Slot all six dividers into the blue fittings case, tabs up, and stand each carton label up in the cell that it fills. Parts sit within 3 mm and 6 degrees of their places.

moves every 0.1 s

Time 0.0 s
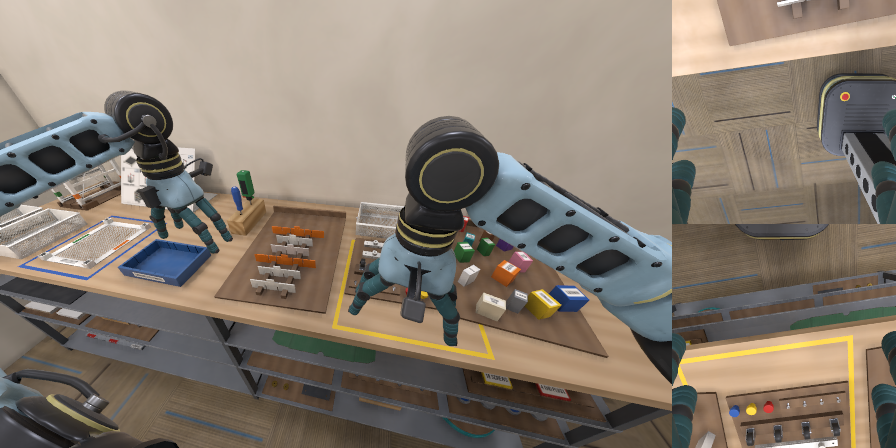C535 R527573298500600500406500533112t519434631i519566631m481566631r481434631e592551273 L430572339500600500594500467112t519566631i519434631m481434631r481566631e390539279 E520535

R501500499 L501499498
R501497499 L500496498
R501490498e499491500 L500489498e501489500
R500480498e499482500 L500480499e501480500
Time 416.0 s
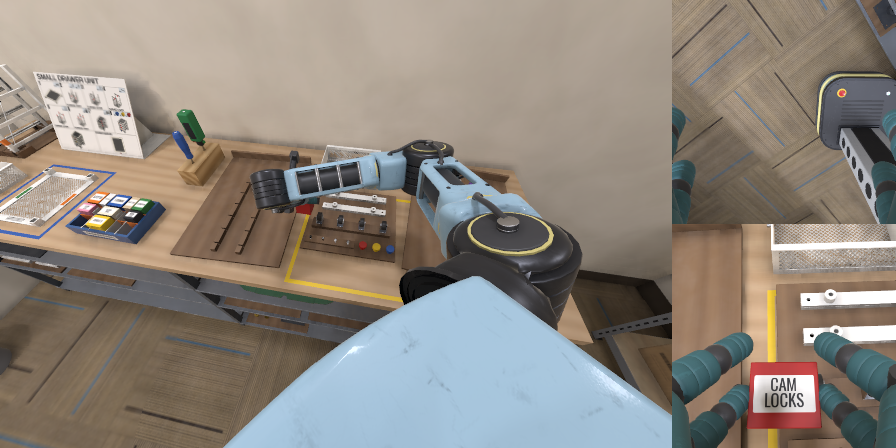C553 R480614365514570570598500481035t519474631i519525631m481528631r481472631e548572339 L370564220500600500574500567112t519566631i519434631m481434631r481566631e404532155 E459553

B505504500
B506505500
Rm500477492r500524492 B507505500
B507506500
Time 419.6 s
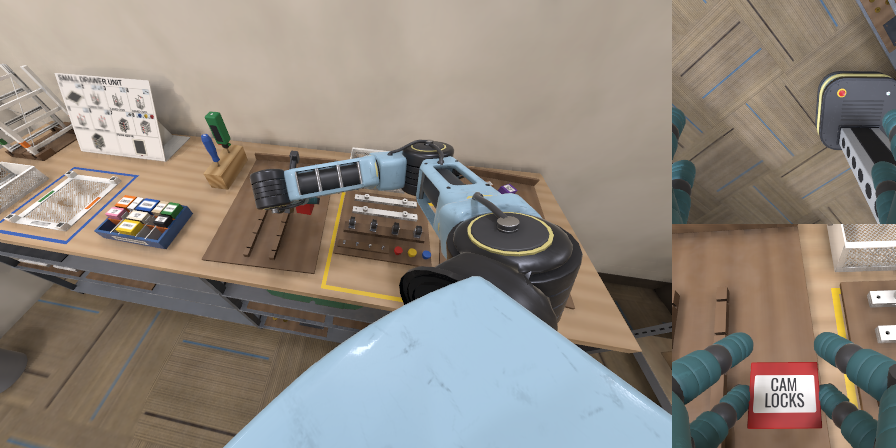C553 R480614365514570570598500481035t519474631i519525631m481528631r481473631e548572339 L370565220500600500574500567112t519566631i519434631m481434631r481566631e404532155 E459553

B502502500
Rm500467487 B503503500
B504504500
Rr500534486 B505504500
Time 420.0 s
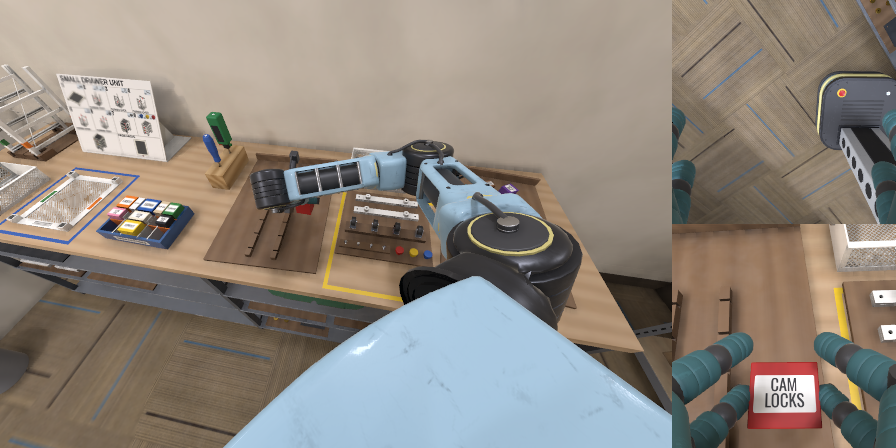C553 R480614365514570570598500481035t519474631i519525631m481528631r481473631e548572339 L370565220500600500574500567112t519566631i519434631m481434631r481566631e404532155 E459553

B506505500
Rm500466487 B507506499
B508506499
Rm500466486 B508506500
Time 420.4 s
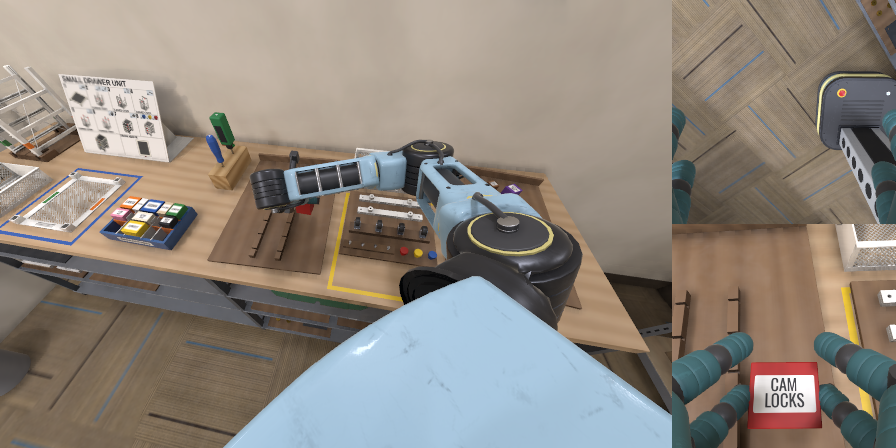C553 R480614365514570570598500481035t519474631i519525631m481527631r481473631e548572339 L370565220500600500574500567112t519566631i519434631m481434631r481566631e404532155 E459553

Rr500535485 B508507500
Rm500465486 B508507500
B508506500
B507505500
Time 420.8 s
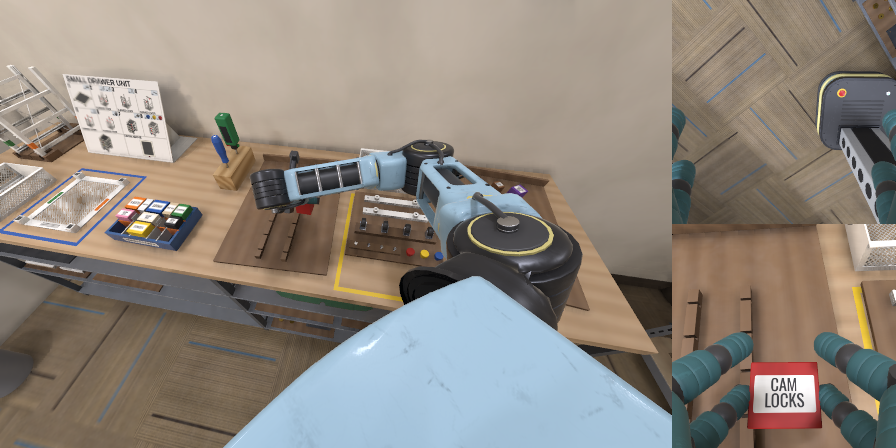C553 R480614365514570570598500481035t519474631i519525631m481527631r481473631e548572339 L370565220500600500574500567112t519566631i519434631m481434631r481566631e404532155 E459553

Rm500465485 B506505500
Rm500464485r500536485 B505504500
B504504500
B503503500
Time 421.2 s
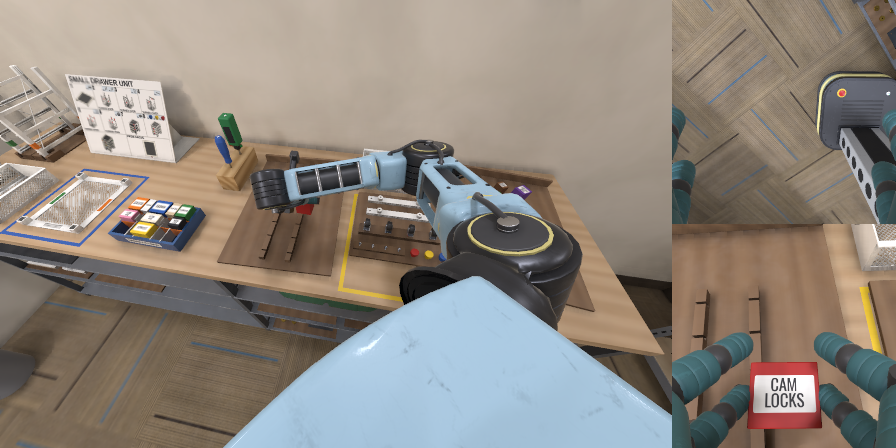C553 R480614365514570570598500481035t519474631i519525631m481527631r481473631e548572339 L370565220500600500574500567112t519566631i519434631m481434631r481566631e404532155 E459553

Rr500536484
Rm500463484 B501500500
Rr500537484 B501501500
B502502500
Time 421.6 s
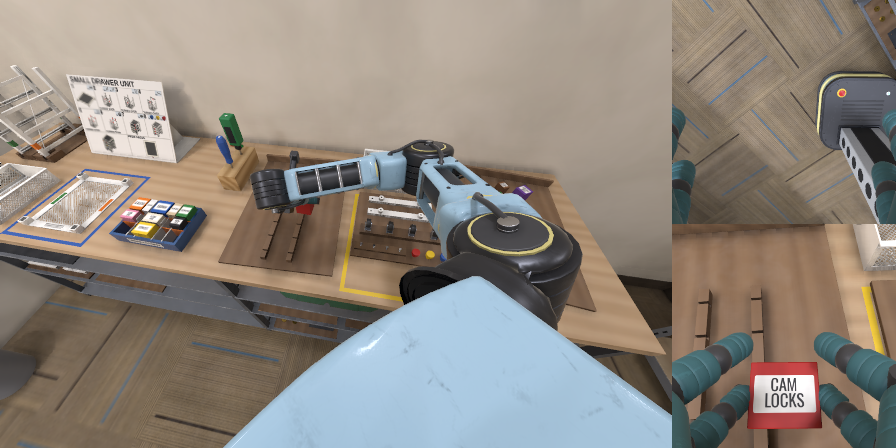C553 R480614365514570570598500481035t519474631i519525631m481527631r481473631e548572339 L370565220500600500574500567112t519566631i519434631m481434631r481566631e404532155 E459553

B503503500
B505503500
Rm500462483r500537483 B506504500
Rr500538483 B507505500
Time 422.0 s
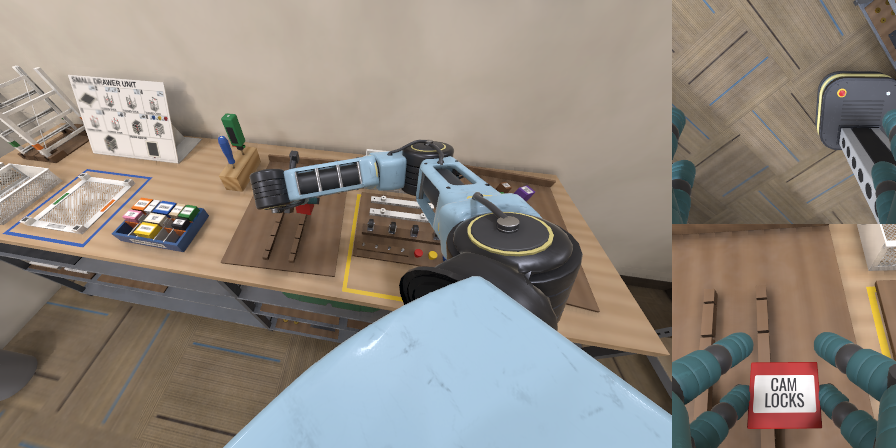C553 R480614365514570570598500481035t519474631i519525631m481527631r481473631e548572339 L370565220500600500574500567112t519566631i519434631m481434631r481566631e404532155 E459553

B507506500
B507506500
Rm500461483 B508506500
Rm500461482 B508507500
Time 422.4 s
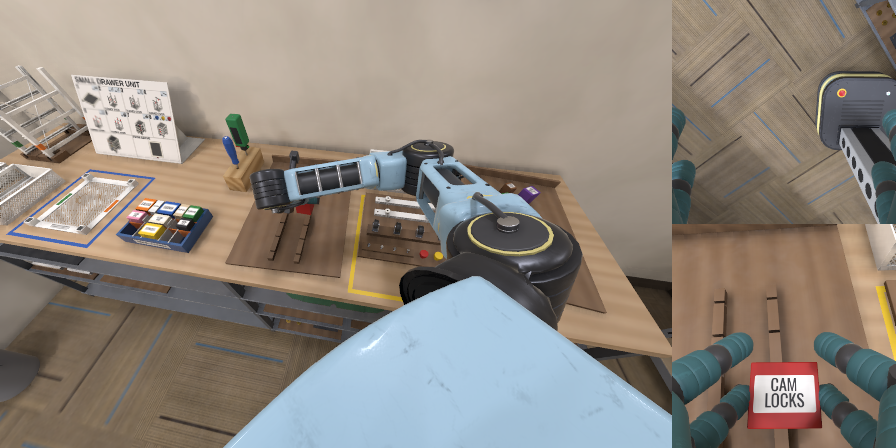C553 R480614365514570570598500481035t519474631i519525631m481527631r481473631e547572339 L370565220500600500574500567112t519566631i519434631m481434631r481566631e404532155 E459553

Rr500539482 B508507500
B507506500
B507505500
B506505499
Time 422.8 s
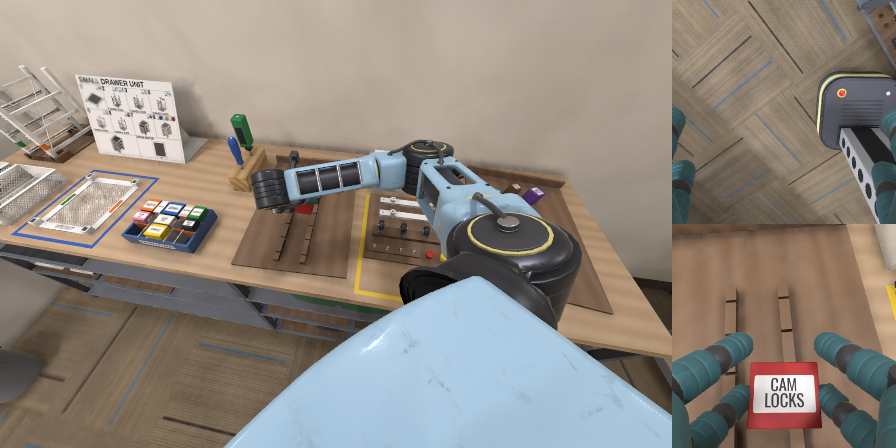C553 R480614365514570570598500481035t519474631i519525631m481527631r481473631e548572339 L370565220500600500574500567112t519566631i519434631m481434631r481566631e404532155 E459553

B505504499
B504503500
B503503501
hold
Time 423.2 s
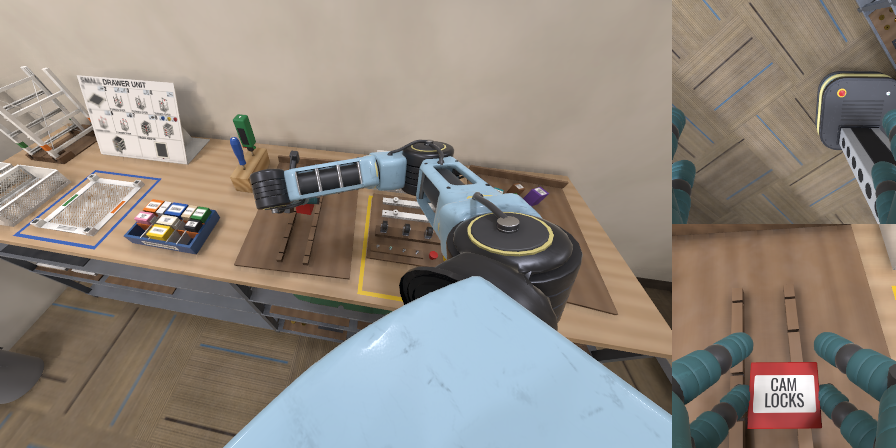C553 R480614365514570570598500481035t519474631i519525631m481527631r481473631e548572339 L370565220500600500574500567112t519566631i519434631m481434631r481566631e404532155 E459553

hold
B501501500
B503502499
B504502499
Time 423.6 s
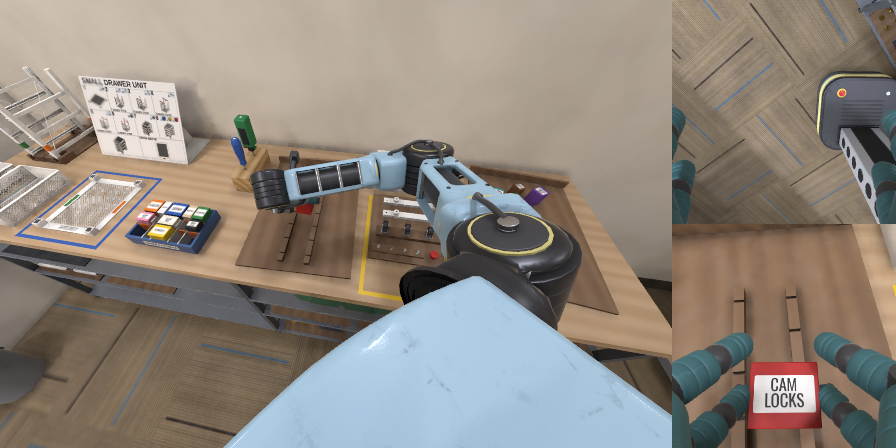C553 R480614365514570570598500481035t519474631i519525631m481527631r481473631e547572339 L370564220500600500574500567112t519566631i519434631m481434631r481566631e404532155 E459553

B505503500
B505505500
B506506500
B507506500
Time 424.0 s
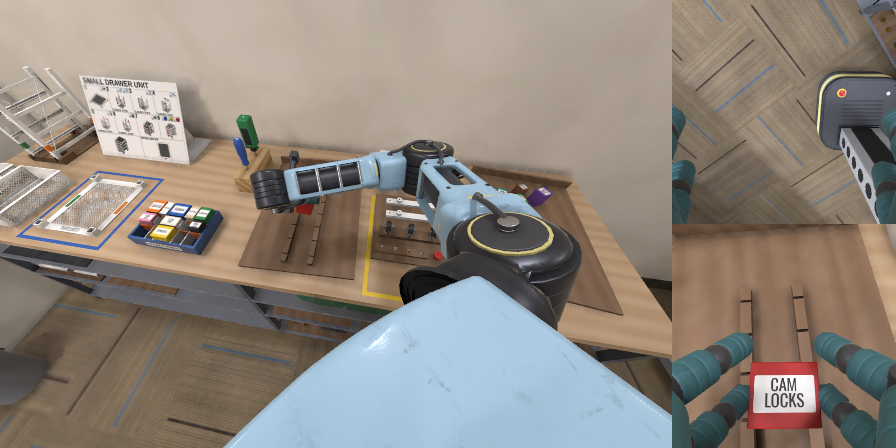C553 R480614365514570570598500481035t519474631i519525631m481527631r481473631e548572339 L370565220500600500574500567112t519566631i519434631m481434631r481566631e404532155 E459553

B508506500
B508506500
B508506500
B508506500
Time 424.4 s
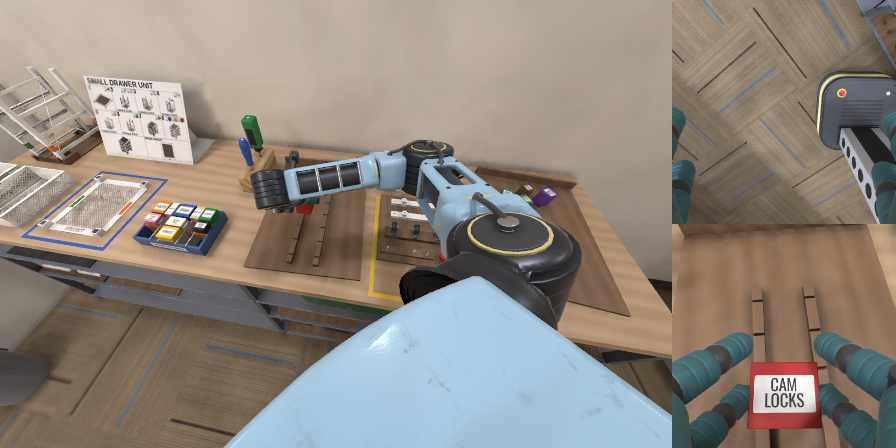C553 R480614365514570570598500481035t519474631i519525631m481527631r481473631e548572339 L370565220500600500574500567112t519566631i519434631m481434631r481566631e404532155 E459553

B507506500
B507506500
B506505500
B505504500
